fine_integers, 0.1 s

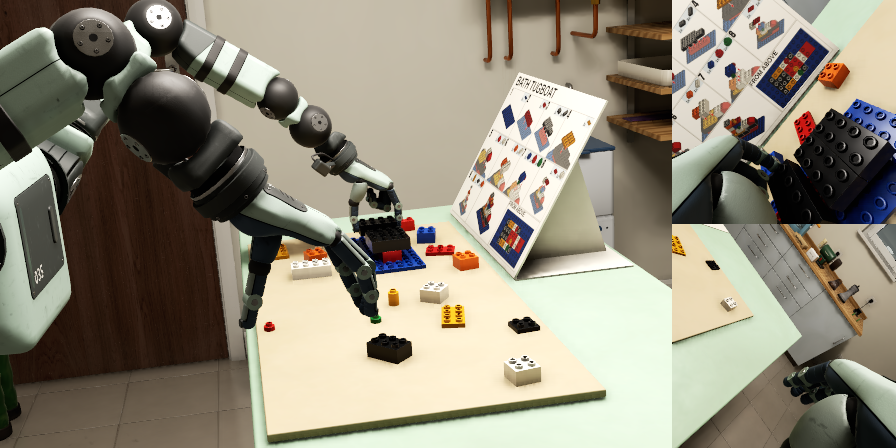R 463 -371 213, 0 0 -100, 98 21 0, 81, tips 13 -10 103, 18 89 104, 3 89 105, -11 90 102. L 564 408 63, 0 0 -100, -99 -12 0, 39, tips 12 -4 104, 12 -75 105, 5 -37 52, -8 -36 47. Base. Camera 496 -1109 490, 0 96 -27, 100 -2 -8
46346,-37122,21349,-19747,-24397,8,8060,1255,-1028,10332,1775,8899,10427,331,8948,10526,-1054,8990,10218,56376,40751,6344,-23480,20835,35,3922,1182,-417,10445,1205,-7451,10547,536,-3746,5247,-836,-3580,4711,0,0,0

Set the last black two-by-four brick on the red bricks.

46356,-37129,21345,-19741,-24392,-6,8060,1252,-1025,10333,1776,8897,10428,329,8946,10527,-1056,8988,10219,56645,40610,6182,-23628,20782,-109,2465,1257,-2452,10267,1357,-5444,10431,533,-3748,5238,-834,-3583,4703,1,14,2
